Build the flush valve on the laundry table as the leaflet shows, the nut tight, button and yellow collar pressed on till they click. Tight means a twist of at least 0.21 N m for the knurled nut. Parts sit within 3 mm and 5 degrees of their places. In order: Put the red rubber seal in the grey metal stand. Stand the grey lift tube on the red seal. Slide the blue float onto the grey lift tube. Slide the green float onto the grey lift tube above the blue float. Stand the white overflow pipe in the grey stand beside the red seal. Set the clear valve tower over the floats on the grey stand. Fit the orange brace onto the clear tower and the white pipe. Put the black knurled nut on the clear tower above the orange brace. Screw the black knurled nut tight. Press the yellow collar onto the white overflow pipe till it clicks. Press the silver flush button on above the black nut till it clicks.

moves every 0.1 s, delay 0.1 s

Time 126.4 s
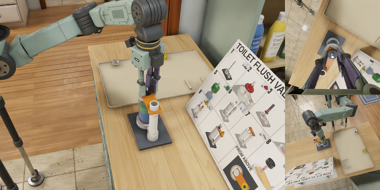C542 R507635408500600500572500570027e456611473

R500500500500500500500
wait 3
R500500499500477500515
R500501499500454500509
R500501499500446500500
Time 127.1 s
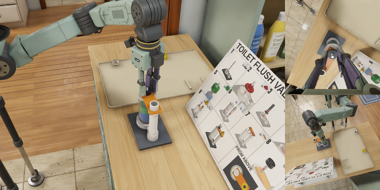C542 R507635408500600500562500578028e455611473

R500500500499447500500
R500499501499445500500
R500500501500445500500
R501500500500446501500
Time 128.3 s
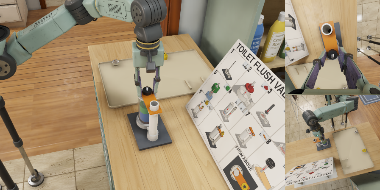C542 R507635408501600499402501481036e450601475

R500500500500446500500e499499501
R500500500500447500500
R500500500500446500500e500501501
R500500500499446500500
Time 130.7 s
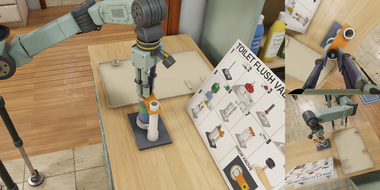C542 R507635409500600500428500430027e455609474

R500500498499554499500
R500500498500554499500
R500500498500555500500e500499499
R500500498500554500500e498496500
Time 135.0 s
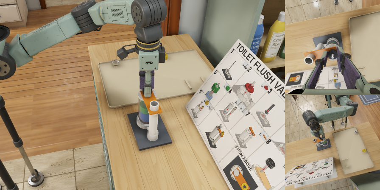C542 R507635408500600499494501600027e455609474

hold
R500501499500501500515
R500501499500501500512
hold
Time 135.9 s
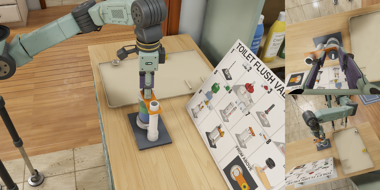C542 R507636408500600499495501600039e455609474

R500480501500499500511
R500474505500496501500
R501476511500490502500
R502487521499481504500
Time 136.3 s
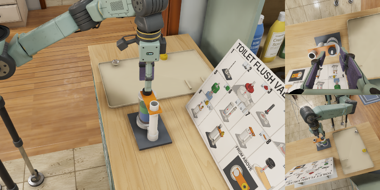C542 R507627409499600499490501600045e454606471

R503500530498473506500
R505508537497467508500e494503526
R505510539496464508500
R504511539495463507500
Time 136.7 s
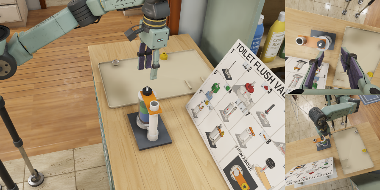C542 R508627423491599494450501587050e452605478

R504510538494465506500
R505510539493465506500
R505510539493464505500
R505511539492463504500
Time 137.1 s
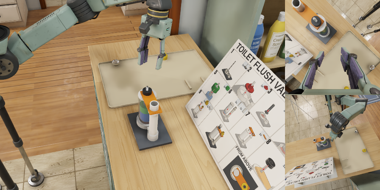C542 R510632440490597479412501548050e447609493

R505510538491464502500
R505510538491465501500
R506510539491464500500
R506510539492464499500
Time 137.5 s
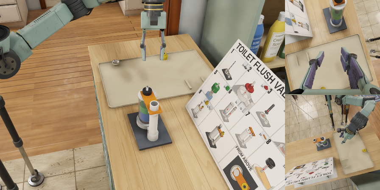C542 R512636456503593464400501495050e437614511

R506510540492463498500
R506510540492463497500
R506510540492464496500
R506510540493464494500
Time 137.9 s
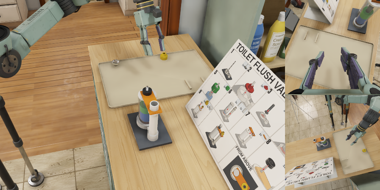C542 R515640473528588461418501443050e421618527

R506510540494464493500
R506509541495464493500
R506510541496464492500
R505510540497464492500
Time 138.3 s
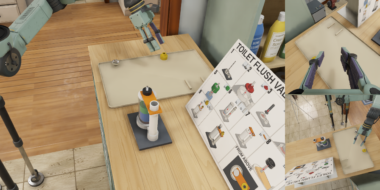C542 R518645491554581477459501409050e405619535

R505510537498467492500
R506515531499473494500
R506520522500481496500
R505519513500489497500
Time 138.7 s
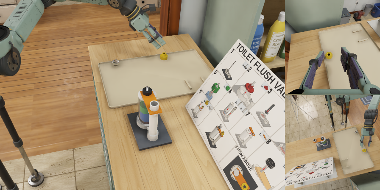C542 R520651506567574501502500400050e395614537

R503515505
R501508501500499500500
R501504500
hold
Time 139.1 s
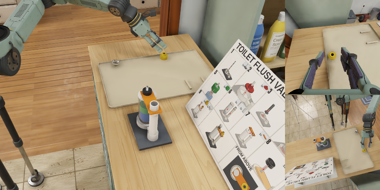C542 R522656508568573506509500400050e395615537

hold
hold
R503509500
R506519500
R508524500500500501500
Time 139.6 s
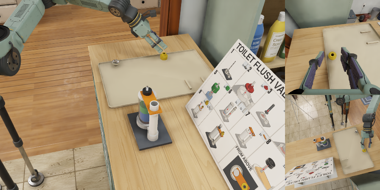C542 R522656508568573506509500400050e396615537

R508523501
R506517501
R504510500
R502505500
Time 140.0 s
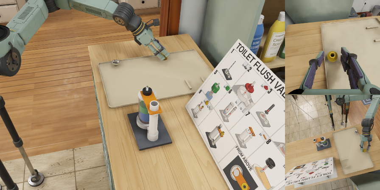C542 R525667508568573506509500400050e400620537

hold
hold
R500500500500500500473
hold
hold
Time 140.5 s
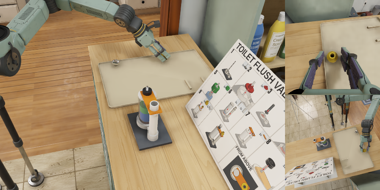C542 R526668508568573506509500400050e400621537

hold
hold
hold
hold
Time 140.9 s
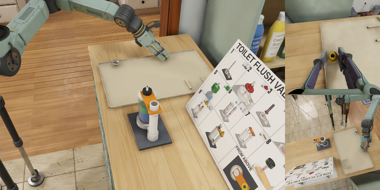C542 R526668508568573506509500400033e400621537

hold
hold
hold
R499490499e499491498
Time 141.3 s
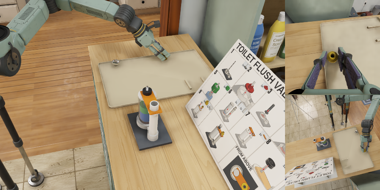C542 R526668508568573506509500400033e400621537

R499479495
R498472483500502500500
R496472470499504500500
R495474457499506500500
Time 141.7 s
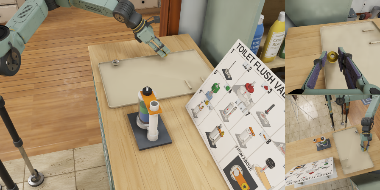C542 R525661505568573505508500400033e400616536

R494478451499507500500e511497495
R494481448498507500500e515505496
R494482448498507500500e515500494
R494481448498507500500
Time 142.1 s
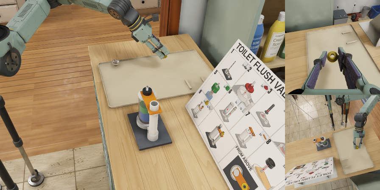C542 R523651487568573499499499400033e404614534

R493480446498507500500
R494481449498507500500e523503490
R494481448498507500500e526506489
R494481449498507501500
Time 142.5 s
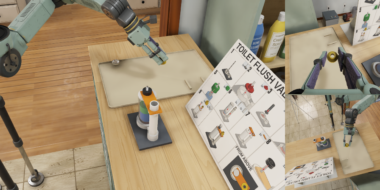C542 R520642462568573488488495401033e413611529

R493480449498507501500
R493480447498507500500e529503481
R494482449498507500500e530505479
R494482448498507500500e526496476
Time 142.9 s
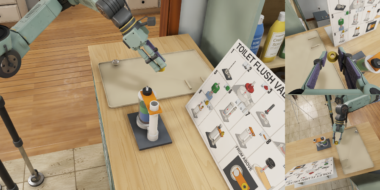C542 R517633439565573480478493403033e424610522

R493480448498507500500e527497474
R493480448498507500500e530503471
R494483449498507500500e526498469
R494485450498507500500e520492469
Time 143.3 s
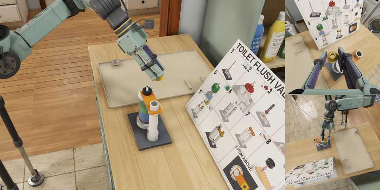C542 R514625416562573471468490406033e436610510

R493488452499506500500e521498469
R495500462499505500500e522512475
R497511475499503500500e516515485
R499515488e507511496
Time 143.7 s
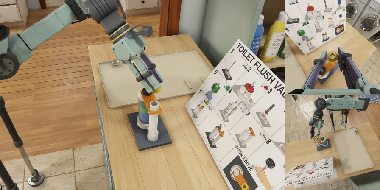C542 R511621396559573464460488409033e446610497

R499514496499501500500
R500509500
R500505500
hold
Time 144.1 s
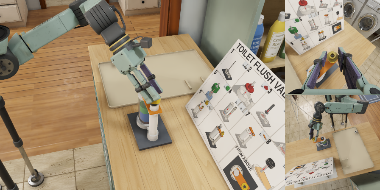C542 R511627393558572463458487410033e448614496

R500500500
hold
hold
R500500500
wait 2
R500502500501500500500
R501504500
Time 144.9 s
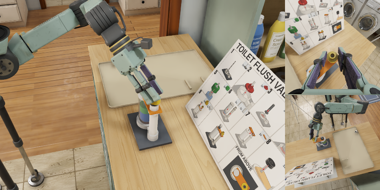C542 R511627393558572463458487410033e448614496

R501504499
R500503499
R499501498
hold
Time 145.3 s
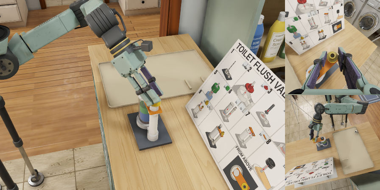C542 R511629393558573463458488410033e448614496

R499500499
R499501499
R500502499502500499500
R500503499504500499500
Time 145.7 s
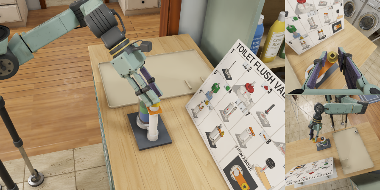C542 R511629392558573464458488410033e448614496

R500503499505500498500
R500503499505500497500
R499503499505500497500
R499504499504500498500
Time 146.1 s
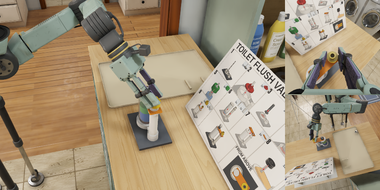C542 R511630392561573469458496409033e448612494

R500505499503500499500
R500505500
hold
hold
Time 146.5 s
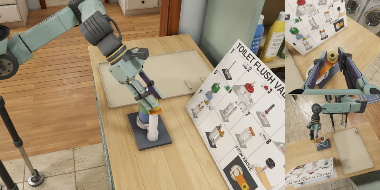C542 R511631392562573471458500409033e448611493

R500501500
R500499499
R500498499
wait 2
R500500500
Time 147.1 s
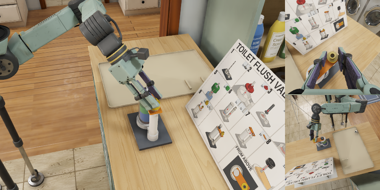C542 R511632392562573472458500409033e448610493

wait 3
R500500500500500500515
R500500500500500500510
hold
R500500500
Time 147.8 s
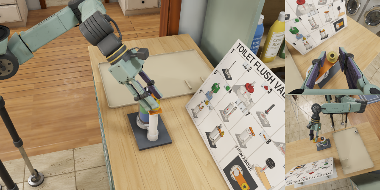C542 R511631392562573472458500409042e448610493

R498497501
R493490503
R487484508500500500505
R480482515e493500512
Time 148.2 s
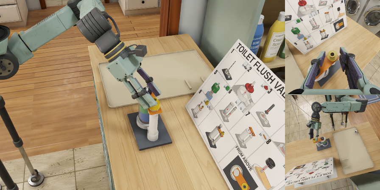C542 R509629393562573472458500409043e447609493

R477485524500499500500e494511518
R479496536500497501500e489514527
R483507543500496501500e482513534
R484512546501497501500e478514536
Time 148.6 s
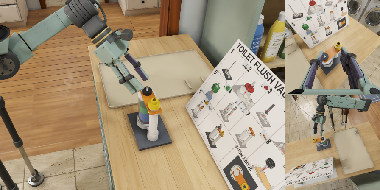C542 R500625405562573473460500408048e443612502

R483514549501497502500e474517538
R483514549501496502500e468512538
R483513547501496502500e465510535
R483513547501496502500
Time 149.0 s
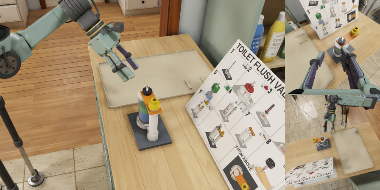C542 R492630426563574477465500406048e432618518

R483514549501496502500
R483514549500496502500
R483514547500497502500
R484513547501497501500
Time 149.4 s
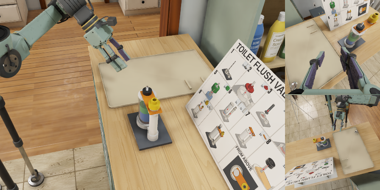C542 R486635444562576480470500405048e416627532

R484513548501496501500
R483513548501496502500
R483513548501496502500
R483514548501496502500
